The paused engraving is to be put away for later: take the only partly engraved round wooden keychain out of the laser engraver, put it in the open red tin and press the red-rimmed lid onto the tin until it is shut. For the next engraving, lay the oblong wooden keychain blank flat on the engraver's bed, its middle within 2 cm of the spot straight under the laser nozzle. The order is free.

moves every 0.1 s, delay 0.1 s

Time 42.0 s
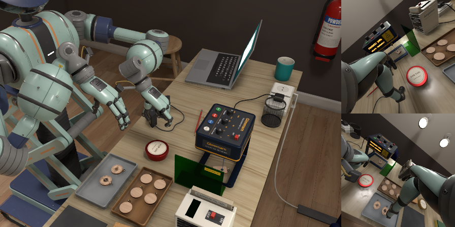C540 R454656432500600500589499455096t515488623i521606624m504606625r487607622e386655394 L487689465497600500411498545039t515490615i515417616m506456574r490460566e479656557

L499489512
L499495506
hold
hold
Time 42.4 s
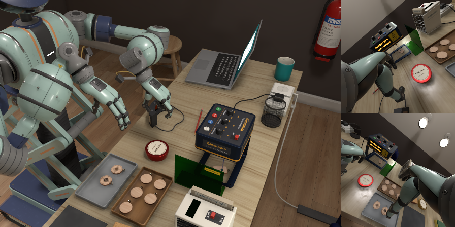C540 R454656432500600500589499455096t515488623i521606624m504606625r487607622e385655393 L487685470497600500411497545039t515490615i515417616m506456574r490460566e480653562

hold
hold
hold
hold
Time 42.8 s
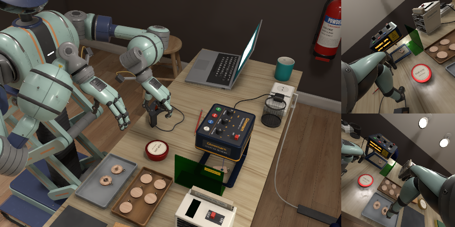C540 R454656432501600500589499455096t515488623i521606624m504606625r487607622e385655393 L487685470497600500411497545039t515490615i515417616m506456574r490460566e480653562

hold
hold
hold
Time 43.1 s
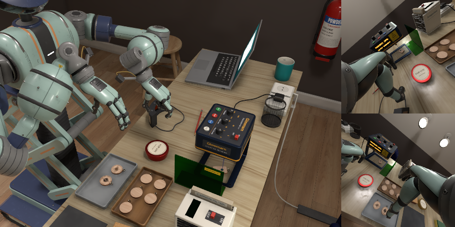C540 R454656432500600500589499455096t515488623i521606624m504606625r487607622e385655393 L487685470497600500411497545039t515490615i515417616m507456574r490460566e480653561

hold
hold
hold
hold
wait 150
done
